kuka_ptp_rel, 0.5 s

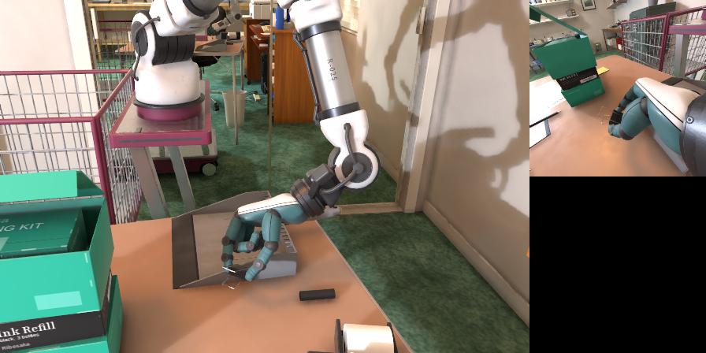R joints 56 58 -1 98 -49 68 -146, 405 -624 760, -42 -53 -74, -79 61 0, 13, tips 15 26 124, 15 64 125, 6 45 64, -10 42 56. Camera 373 -1181 1171, 11 90 -42, 99 -12 0

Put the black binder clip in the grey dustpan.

PTP_REL {A1 -9.04, A2 -6.98, A3 -2.78, A4 24.80, A5 -23.53, A6 -13.94, A7 15.24}
GRIP(0.0)
